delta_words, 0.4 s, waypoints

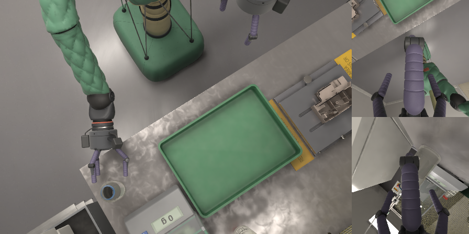R -206 923 -12, 6 21 -98, 37 90 22, 102. L 162 643 352, 0 100 0, -84 0 -54, 102. Camera 1007, 0 98 19, 100 0 0

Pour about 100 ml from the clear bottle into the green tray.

R right 3 down 10 near 45 open 1 L right 0 tipaway 0
